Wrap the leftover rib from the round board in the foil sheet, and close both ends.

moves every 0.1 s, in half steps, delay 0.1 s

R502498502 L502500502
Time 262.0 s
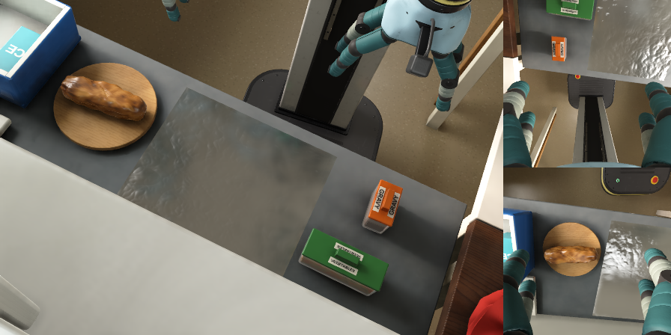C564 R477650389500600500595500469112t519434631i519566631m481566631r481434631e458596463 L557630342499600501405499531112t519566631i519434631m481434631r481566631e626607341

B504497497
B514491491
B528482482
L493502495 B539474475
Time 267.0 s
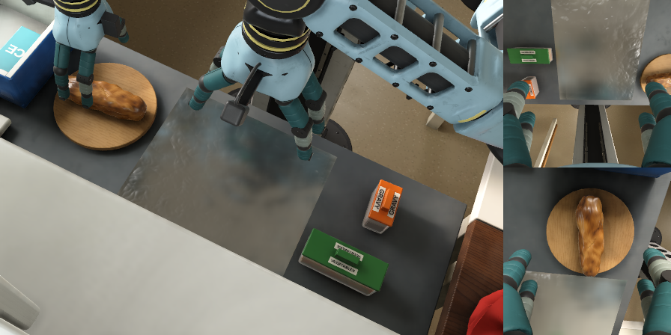C564 R460676375501600501532499595103t519441631i519560632m481560632r481440632e423635439 L516630326499600501410499543112t519566631i519434631m481434631r481566631e584607316

R504560514498496500500t500511500i500489500m500489500r500511500
R501568510t500503501i500495501m500495501r500505501
R503574506t500515501i500477501m500477501r500523501
R502574504t500503499i500497499m500497499r500503499
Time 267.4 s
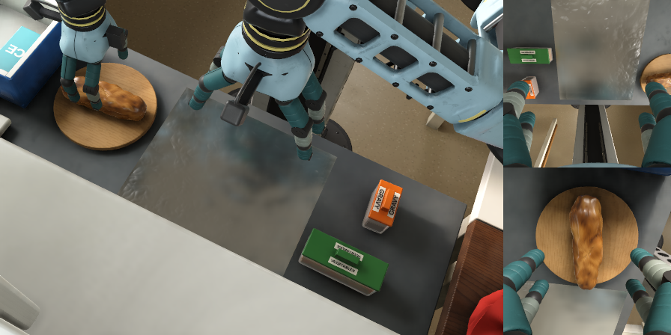C564 R460687376501600500530500595079t519452632i519547633m481547633r481453633e424636443 L516630326499600501410499543112t519566631i519434631m481434631r481566631e584607316

R504572502t500511499i500484499m500484499r500516499
R504564502t500495499i500507499m500507499r500493499
R504554502i500507499m500507499r500493499
R502534502i500509499
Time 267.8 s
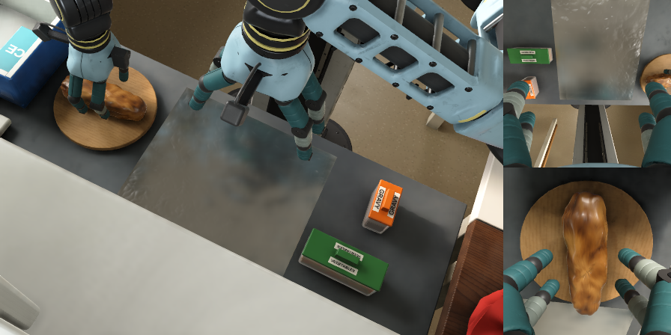C564 R460698376501600500530500595073t519454631i519544632m481544632r481456632e425639443 L516630326499600501410499543112t519566631i519434631m481434631r481566631e584607316

hold
hold
R502500500
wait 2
Rt500505500i500495500m500495500r500505500
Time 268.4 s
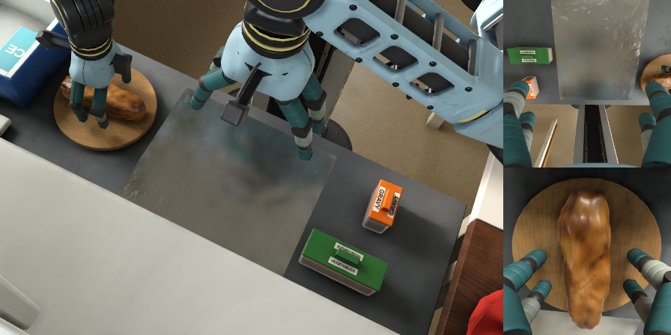C564 R460700376501600500530500595080t519452631i519548631m481548631r481452631e425639443 L516630326499600501410499543112t519566631i519434631m481434631r481566631e584607316

hold
Rt500505500i500495500m500495500r500505500
Rt500505500i500495500m500495500r500505500
Rt500505500i500495500m500495500r500505500
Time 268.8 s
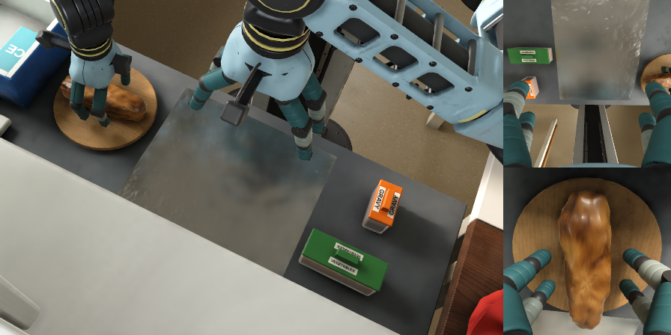C564 R460700376501600500530500595068t519458631i519543631m481543631r481457631e425639443 L516630326499600501410499543112t519566631i519434631m481434631r481566631e584607316

Rt500505500i500495500m500495500r500505500
Rt500505500i500495500m500495500r500505500
Rt500505500i500495500m500495500r500505500
Rt500505500i500495500m500495500r500505500
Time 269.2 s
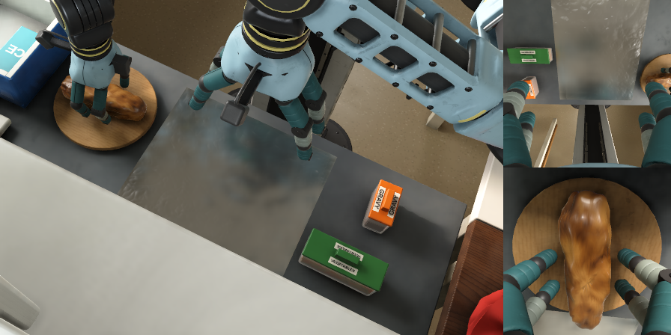C564 R460700376501600500530500595057t519464631i519537631m481537631r481463631e425639443 L516630326499600501410499543112t519566631i519434631m481434631r481566631e584607316

Rt500505500i500495500m500495500r500505500
Rt500505500i500495500m500495500r500505500
Rt500505500i500495500m500495500r500505500
Rt500505500i500495500m500495500r500505500
